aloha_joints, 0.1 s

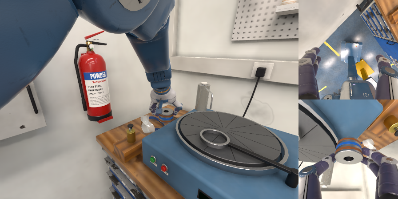R joints 142 34 77 -41 -30 -77, 692 -505 1112, 51 -17 -84, 24 97 -5, 54, tips 0 -35 145, 12 37 146, -12 35 146. L joints 163 -15 70 14 -91 95, 534 108 1339, 0 0 -100, 1 -100 0, 126, tips 0 75 145, 12 -74 147, -12 -74 147. Torso joints 789. Camera 170 -451 1367, 93 3 -35, 3 -100 -1
[2.848, -0.255, 1.226, 0.243, -1.594, 1.664, 1.00, 0.000, 0.075, 0.145, 0.012, -0.074, 0.147, -0.012, -0.074, 0.147, 2.481, 0.602, 1.347, -0.721, -0.528, -1.343, 0.42, 0.000, -0.035, 0.145, 0.012, 0.037, 0.146, -0.012, 0.035, 0.146, 0.789]

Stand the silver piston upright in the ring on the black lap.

[2.855, -0.254, 1.236, 0.243, -1.590, 1.662, 1.00, 0.000, 0.075, 0.145, 0.012, -0.074, 0.147, -0.012, -0.074, 0.147, 2.531, 0.725, 1.324, -0.833, -0.585, -1.341, 0.31, 0.000, -0.001, 0.133, 0.012, 0.006, 0.138, -0.012, 0.008, 0.139, 0.789]
